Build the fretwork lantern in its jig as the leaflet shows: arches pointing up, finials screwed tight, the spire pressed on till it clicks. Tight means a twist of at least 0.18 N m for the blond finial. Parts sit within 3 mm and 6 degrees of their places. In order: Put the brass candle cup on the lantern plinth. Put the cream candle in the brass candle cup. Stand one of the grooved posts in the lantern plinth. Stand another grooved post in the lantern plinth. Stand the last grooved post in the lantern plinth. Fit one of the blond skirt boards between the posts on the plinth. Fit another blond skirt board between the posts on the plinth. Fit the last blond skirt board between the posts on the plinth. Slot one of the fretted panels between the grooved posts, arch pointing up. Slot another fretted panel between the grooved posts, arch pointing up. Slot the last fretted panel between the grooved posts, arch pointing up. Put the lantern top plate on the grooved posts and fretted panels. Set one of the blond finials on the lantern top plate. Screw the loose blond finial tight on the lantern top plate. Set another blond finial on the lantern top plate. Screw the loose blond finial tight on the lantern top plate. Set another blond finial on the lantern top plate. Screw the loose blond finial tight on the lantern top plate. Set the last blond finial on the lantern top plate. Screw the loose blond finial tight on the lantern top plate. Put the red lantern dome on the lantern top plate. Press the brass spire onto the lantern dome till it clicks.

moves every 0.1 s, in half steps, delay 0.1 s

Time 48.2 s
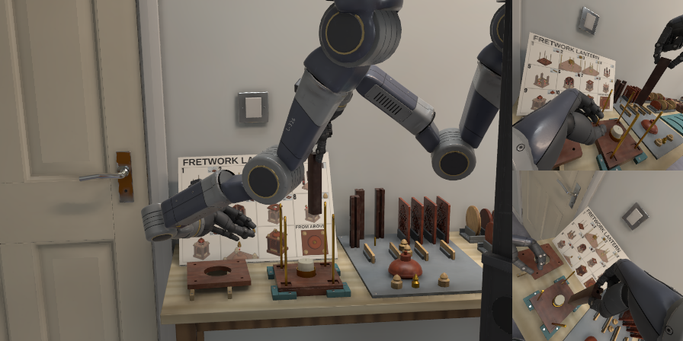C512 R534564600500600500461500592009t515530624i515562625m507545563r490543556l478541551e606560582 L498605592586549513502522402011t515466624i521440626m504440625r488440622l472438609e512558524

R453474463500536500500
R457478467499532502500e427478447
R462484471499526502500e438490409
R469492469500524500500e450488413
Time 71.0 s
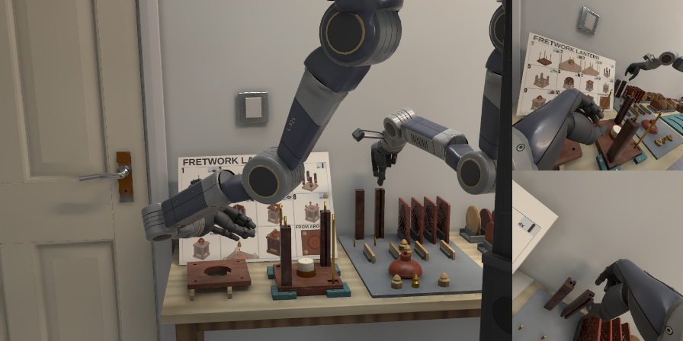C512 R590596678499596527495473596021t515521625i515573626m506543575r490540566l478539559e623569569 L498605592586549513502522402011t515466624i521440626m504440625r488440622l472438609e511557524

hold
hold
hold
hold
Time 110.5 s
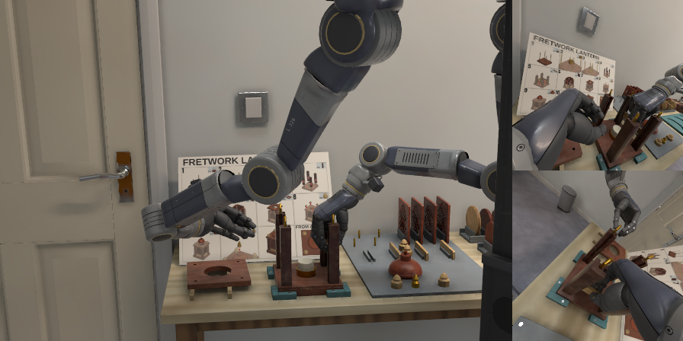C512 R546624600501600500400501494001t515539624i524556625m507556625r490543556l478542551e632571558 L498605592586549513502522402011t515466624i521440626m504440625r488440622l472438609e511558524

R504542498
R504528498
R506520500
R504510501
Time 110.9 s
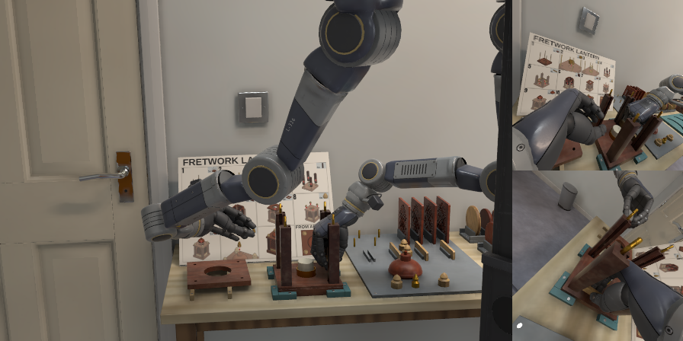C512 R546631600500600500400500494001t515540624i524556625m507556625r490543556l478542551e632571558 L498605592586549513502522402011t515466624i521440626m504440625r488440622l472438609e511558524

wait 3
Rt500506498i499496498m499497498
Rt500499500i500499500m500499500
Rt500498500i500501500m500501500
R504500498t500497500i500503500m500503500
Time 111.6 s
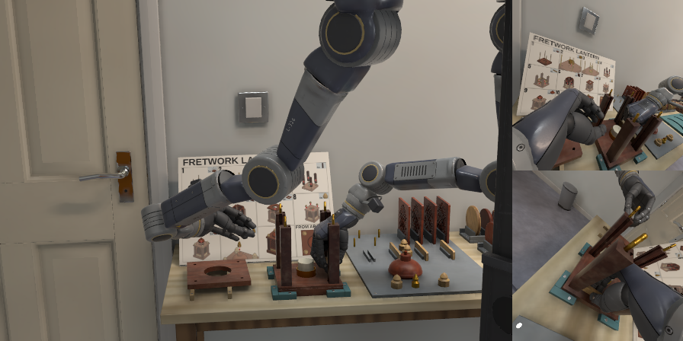C512 R546632601500600500400500494004t516538624i525557626m507557625r490543556l478542551e632571558 L498605592586549513502522402011t515466624i521440626m504440625r488440622l472438609e511558524

Rt500497500i500504500m500504500
hold
Rt500498500i500501500m500501500
Rr500499502l500499501
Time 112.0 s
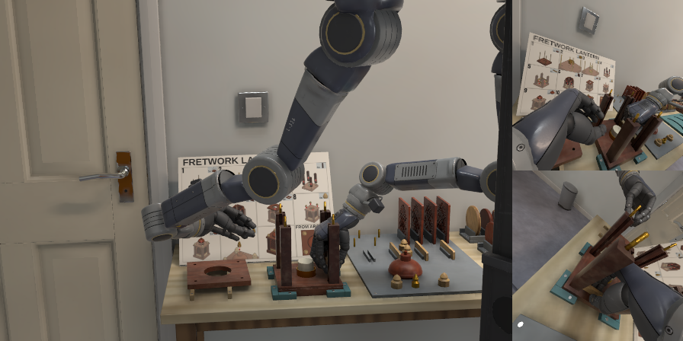C512 R546632600501600500400501494011t515535624i524560626m507561625r490543556l478542551e632571558 L498605592586549513502522402011t515466624i521440626m504440625r488440622l472438609e511558524

Rt500499500i499500500r500498506l501498505
Rt500499500r500498505l500499504
R502486501r500498504l500499503
R503462500r500498503l501498503
R503436500r500499503l501499503
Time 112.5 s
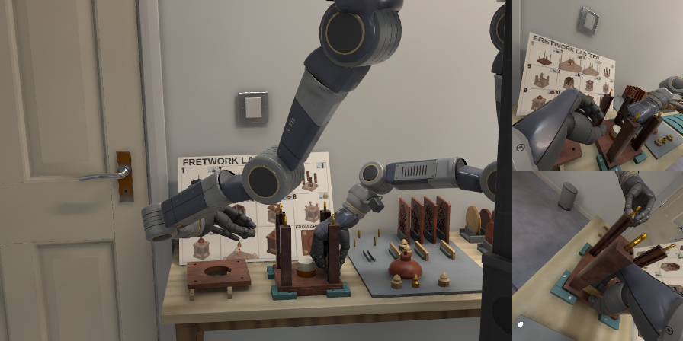C512 R546630601501600500400501494012t515534624i524561626m507561625r490540562l478540556e632571558 L498605592586549513502522402011t515466624i521440626m504440625r488440622l472438609e511558524

R503412500
R503400500r500500502
R506398500r500500502l500500501
R507408501l500500501
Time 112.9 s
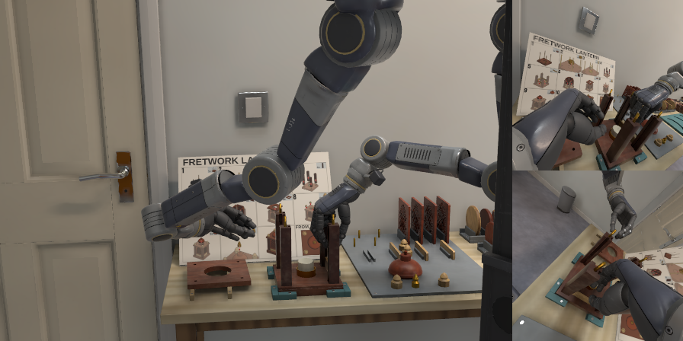C512 R546611601500600500400500494012t515534624i524561626m507561625r490539565l479539558e632571559 L498605592586549513502522402011t515466624i521440626m504440625r488440622l472438609e511558524

R506426502r500501501l500500501
R515456510
R532486524
R550510537
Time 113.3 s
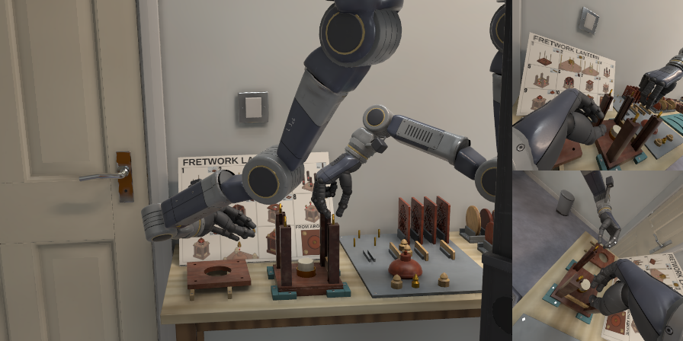C512 R549597602500600500400500494012t515534624i524561626m507561625r490540566l479539559e630571560 L498605592586549513502522402011t515466624i521440626m504440625r488440622l472438609e511558524

R568524547
R577534555
R577536557
R576534556
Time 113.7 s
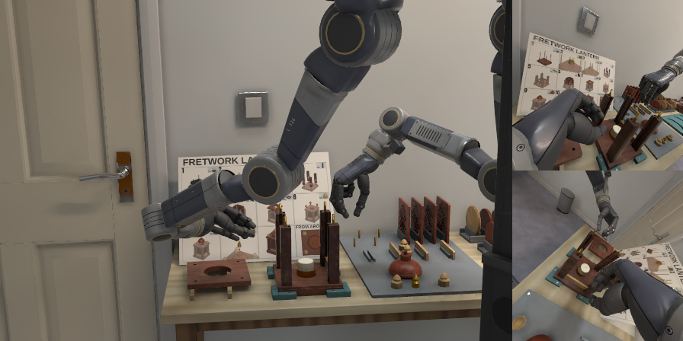C512 R563603613500600500400500494012t515534624i524561626m507561625r490540566l479539559e632571558 L498605592586549513502522402011t515466624i521440626m504440625r488440622l472438609e511558524

R575534553
R577534555
R577536555
R573542553
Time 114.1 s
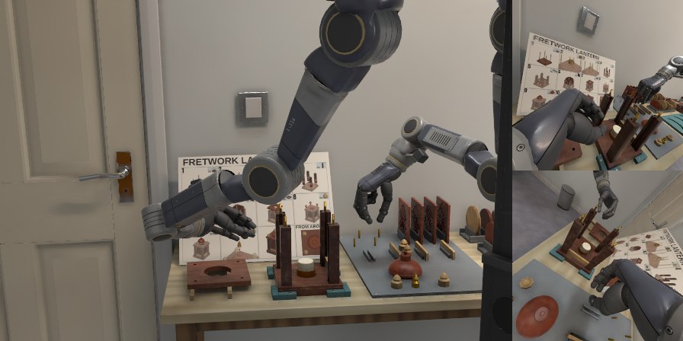C512 R580611626500600499400500494012t515534624i524561626m507561625r490540566l479539559e631571561 L498605592586549513502522402011t515466624i521440626m504440625r488440622l472438609e511558524

R569548548
R554550538503502500500
R535550524
R518538513
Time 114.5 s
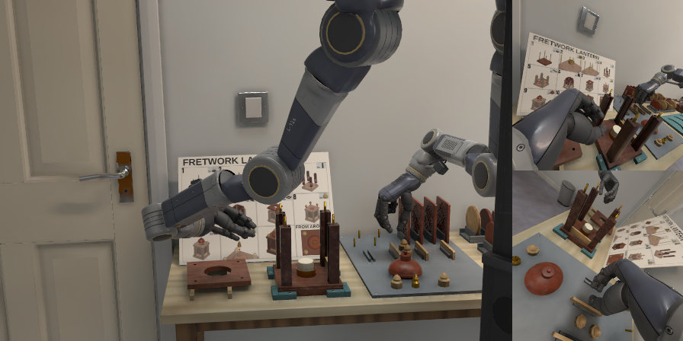C512 R592622635500600500400500495012t515534624i524561626m507561625r490540566l479539559e630570566 L498605592586549513502522402011t515466624i521440626m504440625r488440622l472438609e512558524

R507518504
R501502498500500500500
hold
R501498498
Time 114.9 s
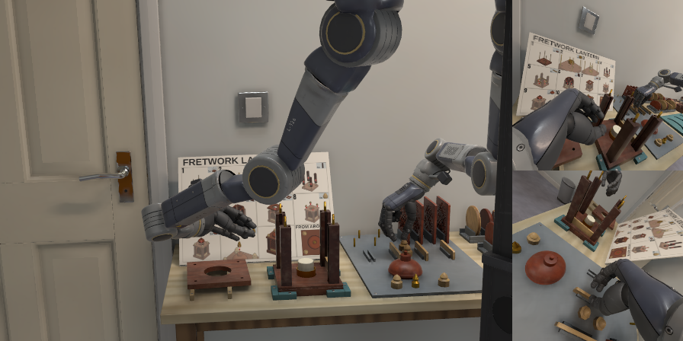C512 R594625636500600500400500495012t515534624i524561626m507561625r490540566l479539559e630570566 L498605592586549513502522402011t515466624i521440626m504440625r488440622l472438609e512558524

hold
hold
R497514497t500496500i500503500m499503500
R495528496
R497532495
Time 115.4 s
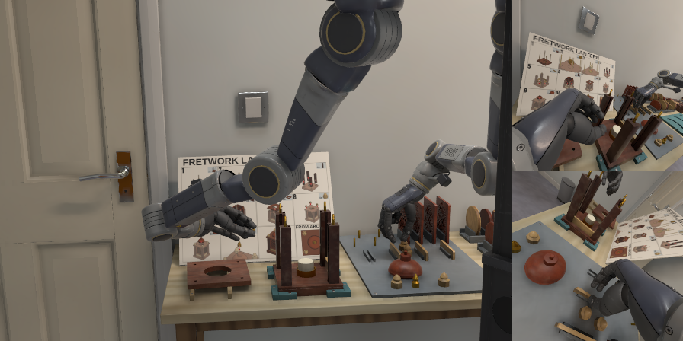C512 R593629636500600500400500495017t515531624i524563626m506563625r490540566l479539559e630570567 L498605592586549513502522402011t515466624i521440626m504440625r488440622l472438609e511558524

R500532497m500501500
R500530497
R501524498
R501512498
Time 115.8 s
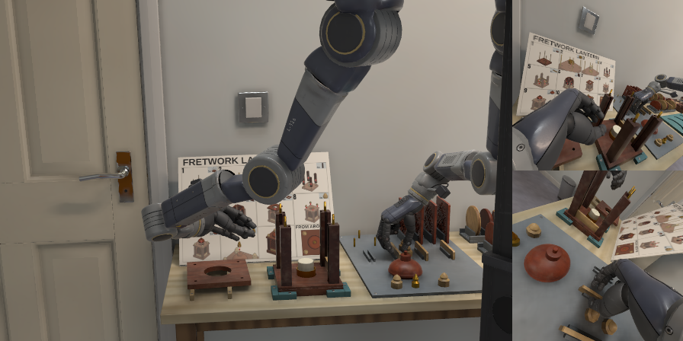C512 R593635636500600500400500495018t515530624i524564626m506564625r490540566l479539559e630570567 L498605592586549513502522402011t515466624i521440626m504440625r488440622l472438609e511558524

hold
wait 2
R501500498
hold
hold
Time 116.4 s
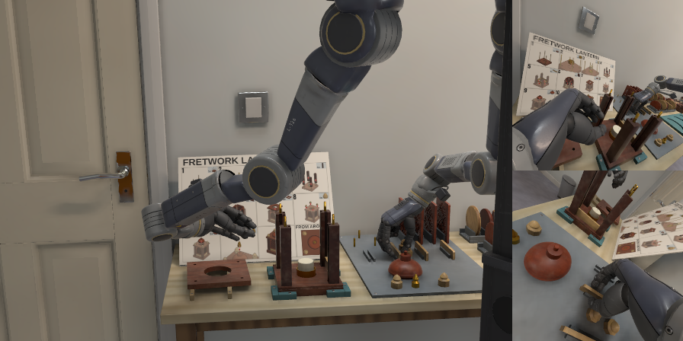C512 R593636636500600500400500495018t515530624i524564626m506564625r490540566l479539559e630570567 L498605592586549513502522402011t515466624i521440626m504440625r488440622l472438609e512558524

R501498498
Rt500504500i500495500m500496500
Rt500505500i500494500m500495500
Ri500494500m500495500
Rt500504500i500494499m500495500
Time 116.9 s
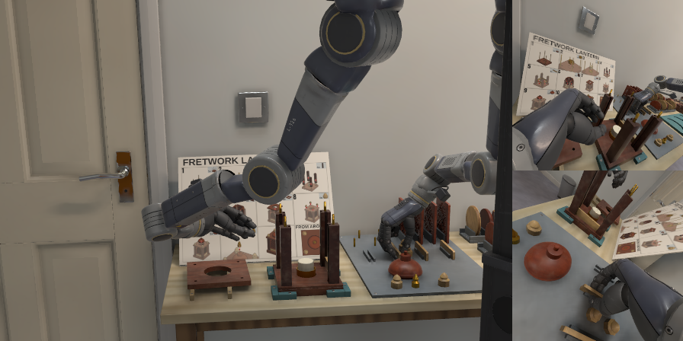C512 R593636636500600500400500495009t515534624i524558626m506559625r490540566l479539559e630570567 L498605592586549513502522402011t515466624i521440626m504440625r488440622l472438609e511558524

Rt500504500i500494499m500495500
Rt500504500i500494500m500495500
Rt500501500i500499500m500499499
Rt500507497i499497498m500496497r500500499l500500499
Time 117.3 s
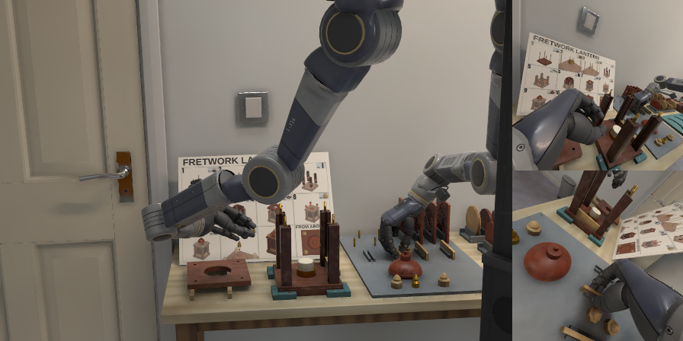C512 R593636636500600500400500495004t515536625i524554626m506557626r490540566l479539559e630570567 L498605592586549513502522402011t515466624i521440626m504440625r488440622l472438609e511558524

Rt501514495i498495497m500493496r500500497l501500497
Rt502516494i498492497m499491496
Ri498491496r500500497l501501497
Ri498490496m499491496r500500497l501501497
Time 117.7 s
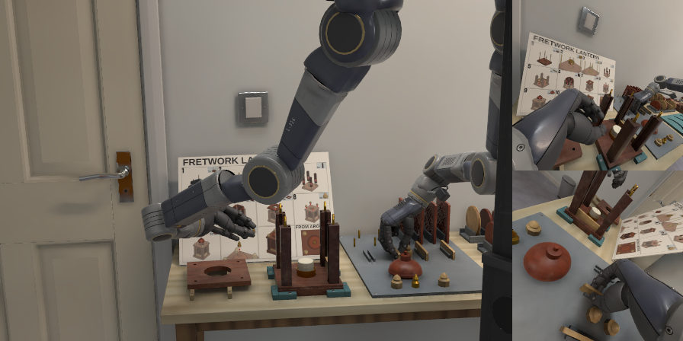C512 R593636636500600500400500495001t515539623i524555626m506556626r490540563l479539556e630570567 L498605592586549513502522402011t515466624i521440626m504440625r488440622l472438609e512558524

R503496500r500500497
R500482500r500500497l500500498
R494466500501504498500r500500497l500500498
R479456500500514500500
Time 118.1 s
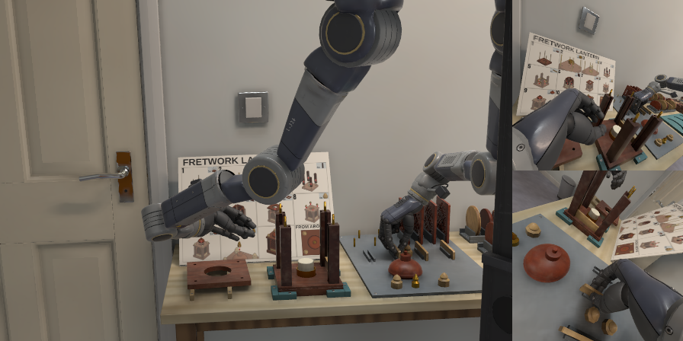C512 R592632636500600500400500496001t515539623i524555625m506555625r491540559l479540553e630570566 L498605592586549513502522402011t515466624i521440626m504440625r488440622l472438609e512558524

R462454502500526500500
R451458503502532501500r499501498l500501499
R445460503502534501500
R446460502502536501500
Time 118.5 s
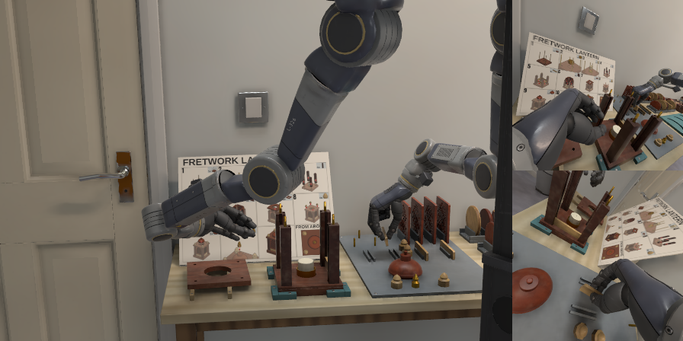C512 R582623637500600501402500518001t515539624i524554625m506555625r490541557l479541552e630571562 L498605592586549513502522402011t515466624i521440626m504440625r488440622l472438609e511558524

R448458503502536501500r500502499l500501499
R449460501502536501500
R446462499502538501500
R447464495502538501500
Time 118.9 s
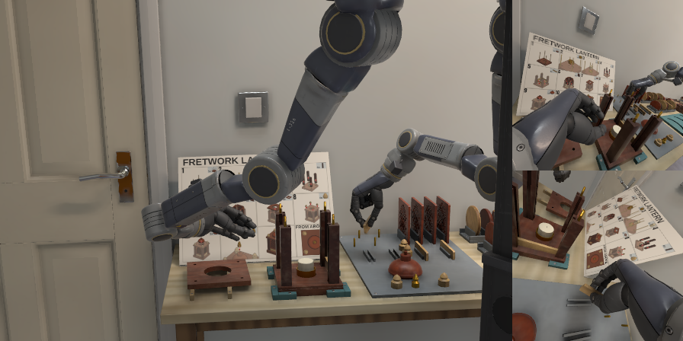C512 R570614637500600502410499544001t515539624i524554625m506555625r490542556l478542551e631571560 L498605592586549513502522402011t515466624i521440626m504440625r488440622l472438609e511558524

R447462492502536501500
R447462489500536503500
R446462486500536503500
R447462482502536501500
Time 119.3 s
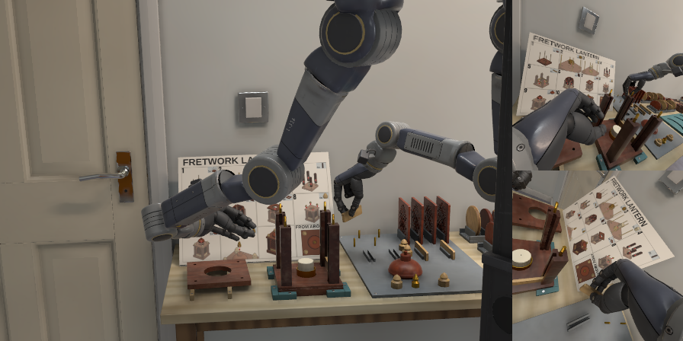C512 R558607635500600502426498567001t515539624i524554625m506555625r490542556l478542551e629571561 L498605592586549513502522402011t515466624i521440626m504440625r488440622l472438609e511558524

R447460482502538501500
R445460475502538501500
R445462469502536501500
R447462466502536501500e453492512
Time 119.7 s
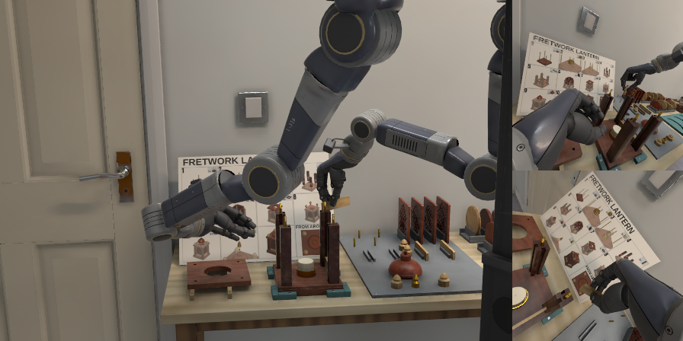C512 R546598630500600504447497584001t515539624i524554625m506555625r490542556l478542551e623570564 L498605592586549513502522402011t515466624i521440626m504440625r488440622l472438609e511558524

R452462467502536501500
R452464464500536500500
R452466464500536500500
R450472463502536501500
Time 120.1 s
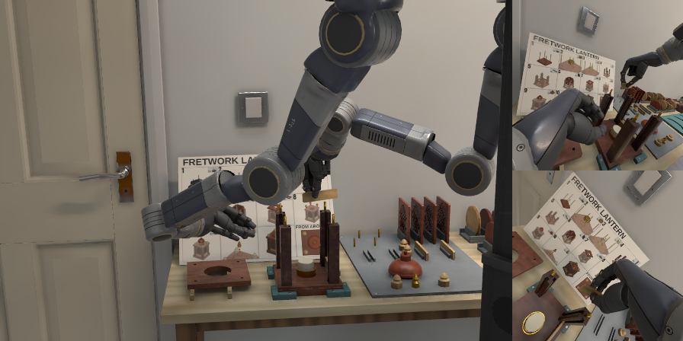C512 R535590623500600504471496596001t515539624i524554625m506555625r490542556l478542551e612567567 L498605592586549513502522402011t515466624i521440626m504440625r488440622l472438609e512558524

R454482464502534501500
R464498472499528502500
R476514482499518502500i497490496
R489530491500510500500
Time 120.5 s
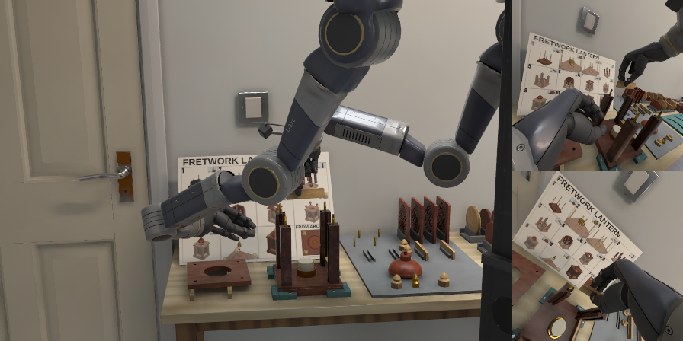C512 R526590617501600505492495600001t515539624i524554625m506555625r490542556l478542551e602563567 L498605592586549513502522402011t515466624i521440626m504440625r488440622l472438609e512558524

R498534496
R503522500
hold
hold
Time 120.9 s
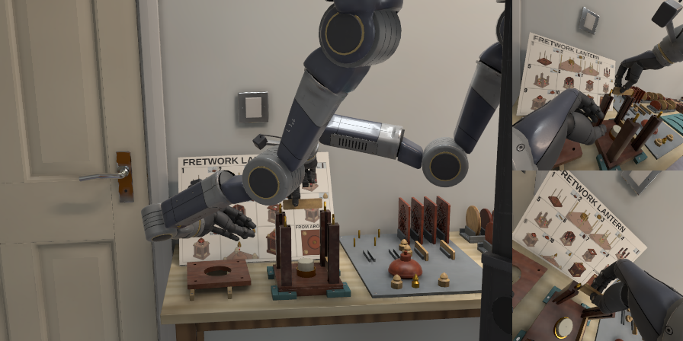C512 R526595617501600505494495600001t515539624i523555625m506555625r490542556l478542551e602563567 L498605592586549513502522402011t515466624i521440626m504440625r488440622l472438609e512558524

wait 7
Rt501513496m500494497
hold
hold
R504500498504500501500
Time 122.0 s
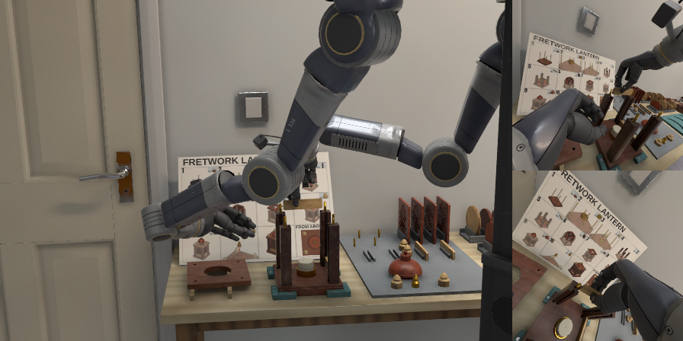C512 R526595617501600505494495600001t515538624i523554625m506555625r490542556l478542551e602563567 L498605592586549513502522402011t515466624i521440626m504440625r488440622l472438609e512558524

R503504497513500503500
R501508496513502503500
R503510497
R503510500502500501500
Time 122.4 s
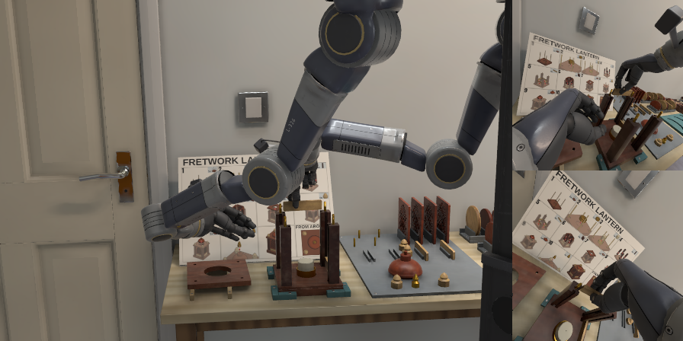C512 R526596616500599512495488599001t515538624i523554625m507555625r490542556l478542551e604564566 L498605592586549513502522402011t515466624i521440626m504440625r488440622l472438609e512558524

R504508501
R504508501
R506508500
R504506498
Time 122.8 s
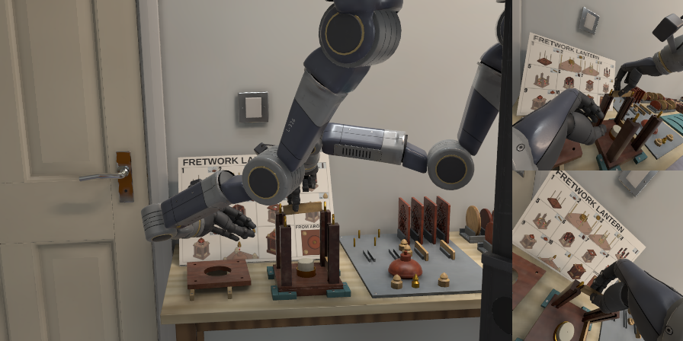C512 R526598617499599512494488599001t515538624i523554625m507555625r490542556l478542551e604564566 L498605592586549513502522402011t515466624i521440626m504440625r488440622l472438609e512558524

Rt502514494i499491496
R503500500
hold
hold
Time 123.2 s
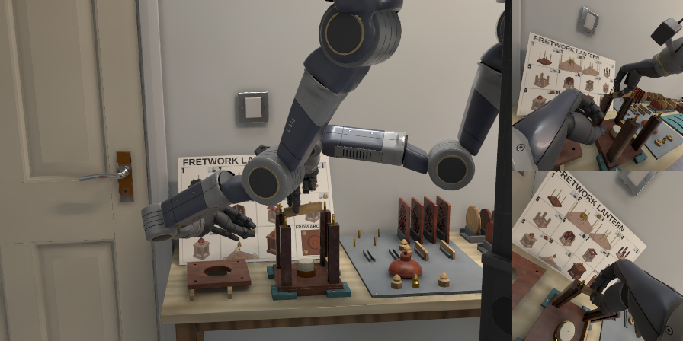C512 R526599617499599512494488599001t515538624i523553625m507554625r490542556l478542551e604564566 L498605592586549513502522402011t515466624i521440626m504440625r488440622l472438609e512558524

hold
R503488500
R503480500500500503500
R503482500496504507500
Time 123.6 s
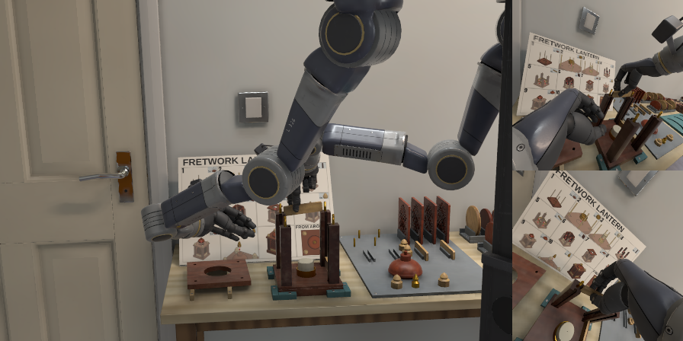C512 R526597617499599512494488599001t515538624i523553625m507555625r490542556l478542551e604564566 L498605592586549513502522402011t515466624i521440626m504440625r488440622l472438609e512558524

R504490501490506512500
R503496503490506515500
R503498503492506512500
R503498500495504506500
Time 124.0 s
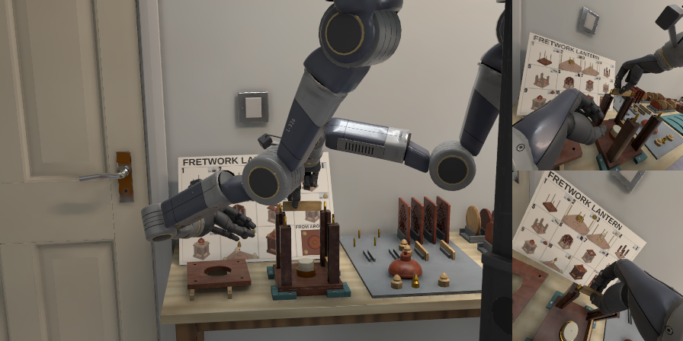C512 R526596617490599506500494600001t515538624i523553625m507555625r490542556l478542551e605565565 L498605592586549513502522402011t515466624i521440626m504440625r488440622l472438609e512558524

hold
Rt503515495i498492497
hold
hold
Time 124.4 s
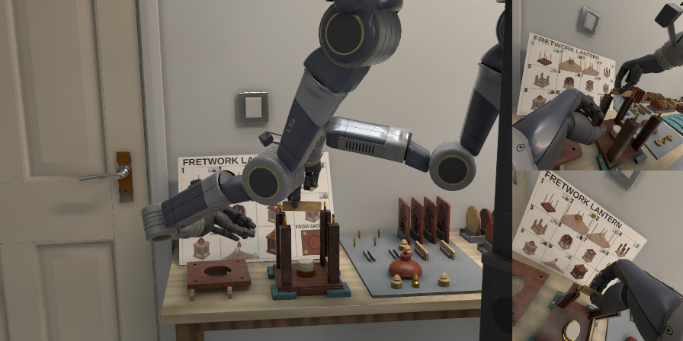C512 R526596617489599505501495600001t515538624i523553625m507555625r490542556l478542551e605565565 L498605592586549513502522402011t515466624i521440626m504440625r488440622l472438609e512558524

hold
hold
R503498500500502497500
R503500497502502491500
R503502497502502488500
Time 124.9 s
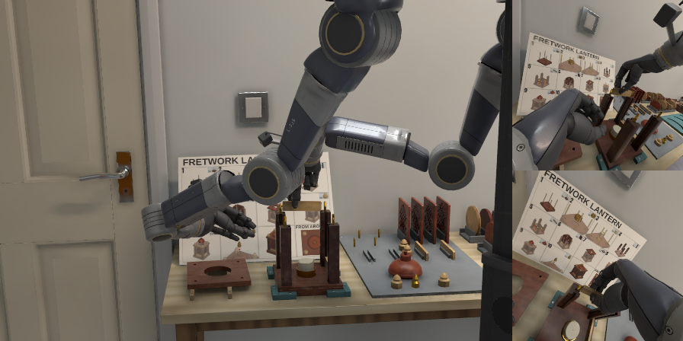C512 R526596617492600505501495600001t515538624i523553625m507555625r490542556l478542551e604564566 L498605592586549513502522402011t515466624i521440626m504440625r488440622l472438609e512558524

R504504498
R504506498
R506510500
R506508500
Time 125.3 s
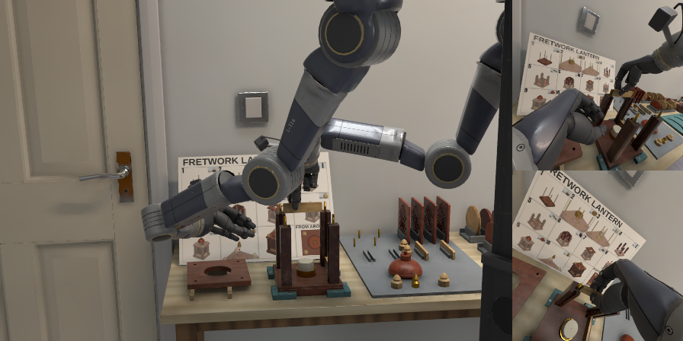C512 R526598617496600506502494600001t515538624i523553625m507555625r490542556l478542551e603564566 L498605592586549513502522402011t515466624i521440626m504440625r488440622l472438609e512558524

R504508501
R503506500
hold
hold
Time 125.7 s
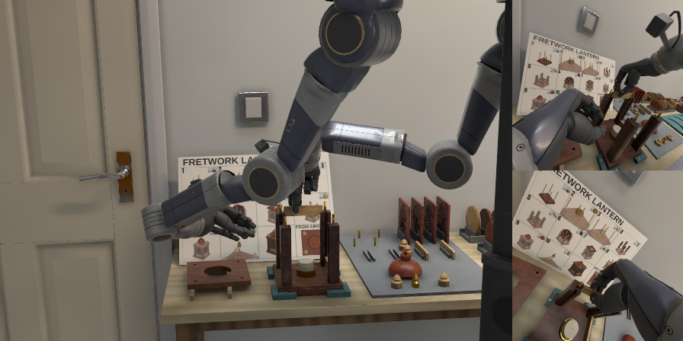C512 R526599617496600506502494600001t515538624i523553625m507555625r490542556l478542551e604564566 L498605592586549513502522402011t515466624i521440626m504440625r488440622l472438609e512558524

hold
R501516498497496497500
R501534498494492495500t503513496m499495498
R502544501492492494500
R503548503494492495500i498492497m499496498
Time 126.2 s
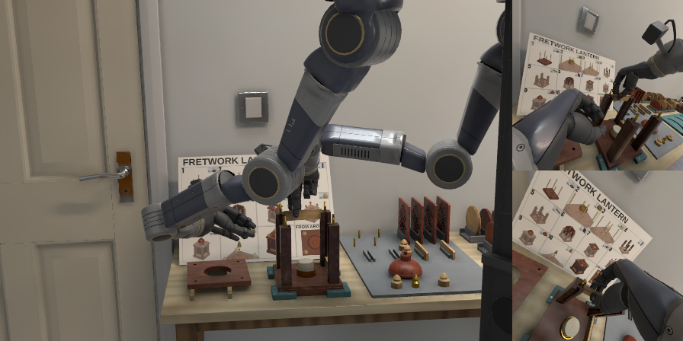C512 R526604617498600503498497600001t515538624i523553625m506555625r490542556l478542551e603564566 L498605592586549513502522402011t515466624i521440626m504440625r488440622l472438609e512558524

R503558500
R503570500
R504576501
R507574501
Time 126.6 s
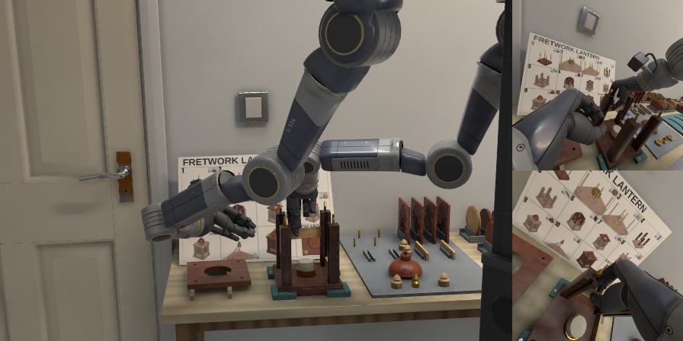C512 R526618617500600500495500600001t516538624i523554625m506555625r490542556l478542551e604564566 L498605592586549513502522402011t515466624i521440626m504440625r488440622l472438609e512558524

R507560501
R504544501t501512496m500497499
R502528501
R502516501
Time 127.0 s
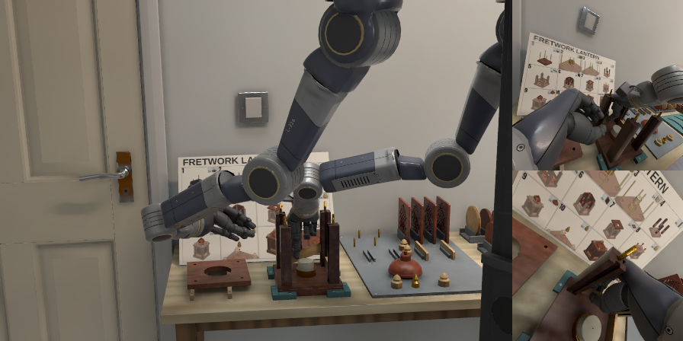C512 R526630617500600500495500600001t516538624i523554625m506554625r490542556l478542551e602563567 L498605592586549513502522402011t515466624i521440626m504440625r488440622l472438609e512558524

R504512501
hold
hold
Rt500512496i499493497
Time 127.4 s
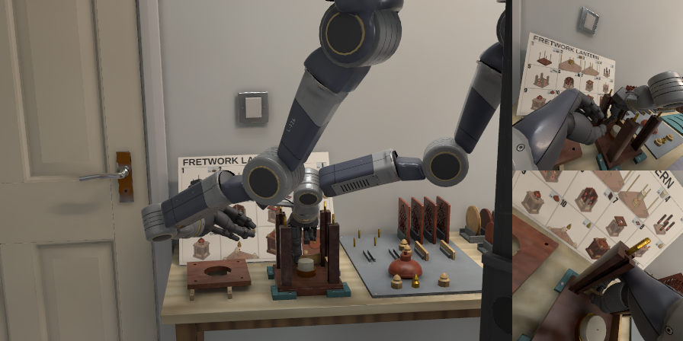C512 R526632617500600500495500600001t516537624i523553625m506555625r490542556l478542551e602563567 L498605592586549513502522402011t515466624i521440626m504440625r488440622l472438609e512558524

R503498500
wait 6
Rt499512495
Rt499512496
Rt499506499i499497499m500499500
Rt501500500i500501500m500501500
Rt500499500i500502500m500502500
Rt500497500i500503500m500503500
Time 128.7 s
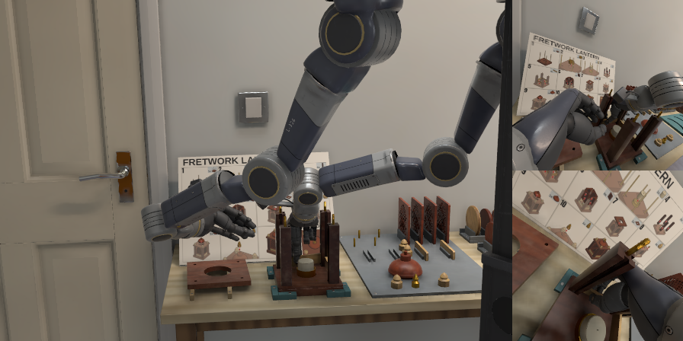C512 R526631617500600500495500600004t516536625i523555625m506555625r490542556l478542551e602563567 L498605592586549513502522402011t515466624i521440626m504440625r488440622l472438609e512558524

Rt500497500i500503500m500503500
hold
Rt500499500i500503500m500502500r500498502l500499501
Rm500502500r500498506l500498505
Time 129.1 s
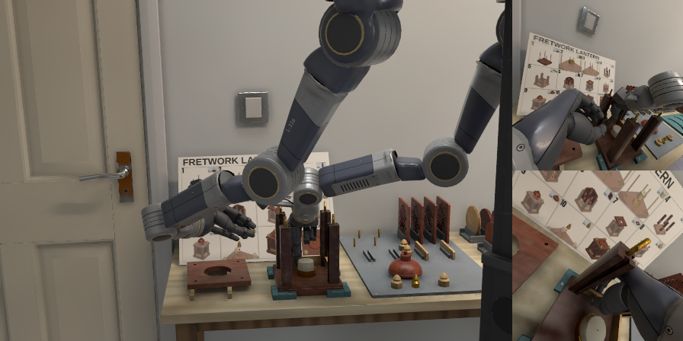C512 R526632617500600500495500600010t516533625i523558625m506558625r490542556l478542551e602563567 L498605592586549513502522402011t515466624i521440626m504440625r488440622l472438609e512558524

Rt499500500l500499504
Rl500499503
R503484497r500500502l501498503
R503458497r500500502l501499503
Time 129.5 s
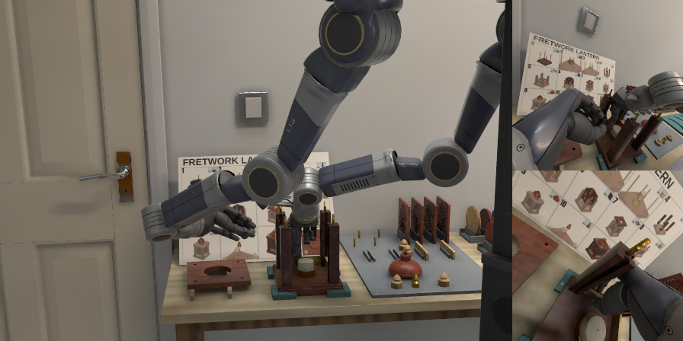C512 R526631617500600500495500600012t515533625i523560625m506560625r490540562l478540555e602563567 L498605592586549513502522402011t515466624i521440626m504440625r488440622l472438609e512558524

R503430497r500500502
R501408498r500500502l500500502
R500396500r500500502
R500396500r500500502l500500501
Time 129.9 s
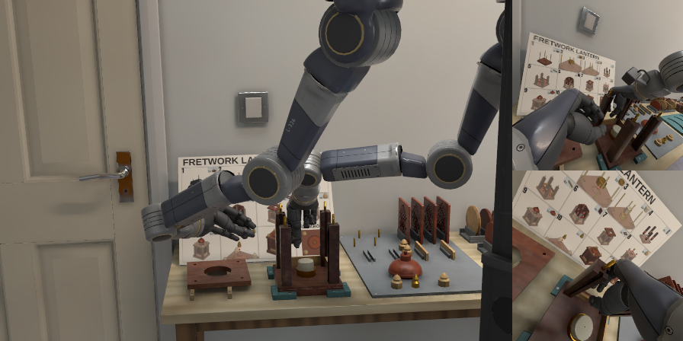C512 R526615617500600501495499600012t515533625i523560625m506560625r490540565l479539559e604564566 L498605592586549513502522402011t515466624i521440626m504440625r488440622l472438609e512558524

R503412503498498499500
R508436506498496499500
R524464518500488500500
R544486532500478500500
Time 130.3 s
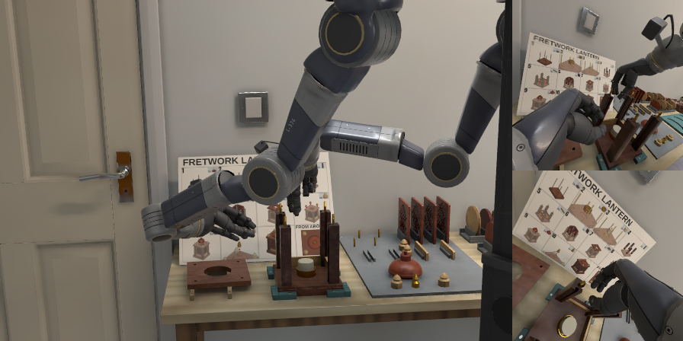C512 R527598618500600500492500600012t515533625i523560625m506560625r490540566l479539559e604564567 L498605592586549513502522402011t515466624i521440626m504440625r488440622l472438609e512558524

R560502543500472500500
R568510550500466500500
R571514555500464500500
R570516557500464500500
